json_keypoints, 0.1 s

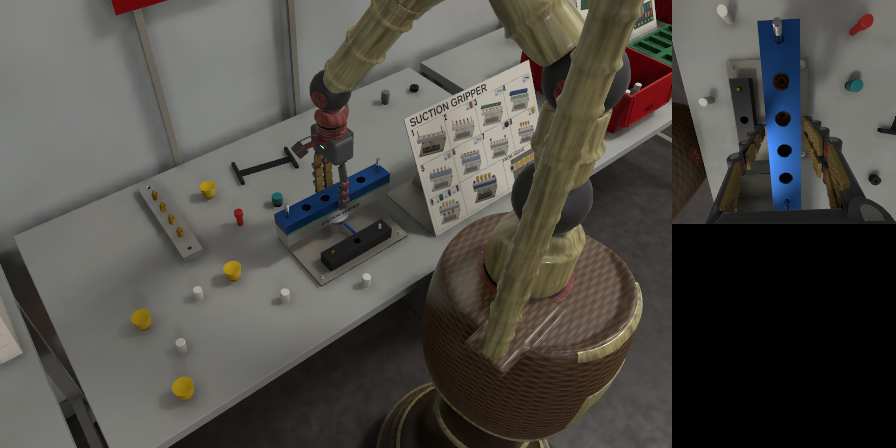R 481 84 127, 0 -1 -100, 99 -13 0, 62. Base. Camera -210 732 1018, 50 -47 -72, -69 -72 -1
{"arm": {"points": [480.9, 85.5, 246.6, 440.4, 89.6, 126.6, 521.3, 78.7, 126.7]}, "base": [0.0, 0.0, 0.000]}

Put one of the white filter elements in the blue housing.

{"arm": {"points": [480.8, 85.6, 249.0, 440.4, 89.6, 128.9, 521.3, 78.8, 129.1]}, "base": [0.1, 0.1, 0.000]}
